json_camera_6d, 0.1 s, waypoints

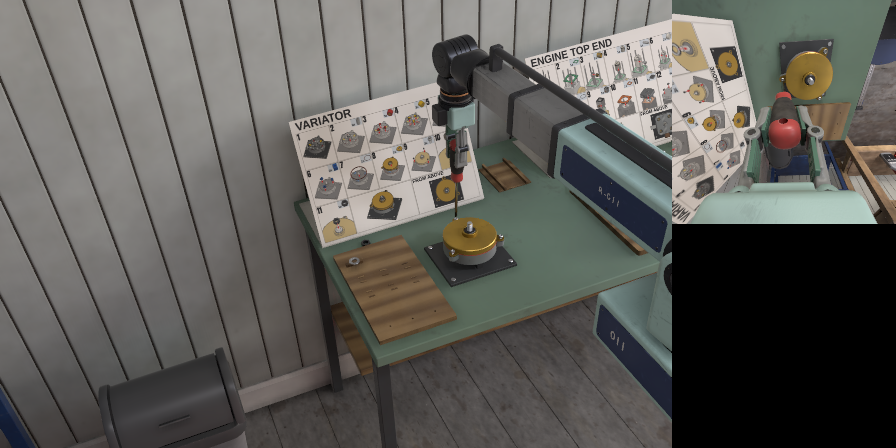R 254 -145 1592, 10 78 61, 31 56 -77, 31. Base. Camera 1120, -11 -78 -62
{"arm": {"position": [0.254, -0.145, 1.592], "rotation": [0.945, -0.270, 0.184, 0.310, 0.561, -0.767], "gripper": 0.031}, "base": [0.000, 0.000, 0.000]}

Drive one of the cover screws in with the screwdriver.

{"arm": {"position": [0.256, -0.143, 1.594], "rotation": [0.653, -0.520, 0.551, 0.750, 0.342, -0.566], "gripper": 0.023}, "base": [0.000, 0.000, 0.000]}
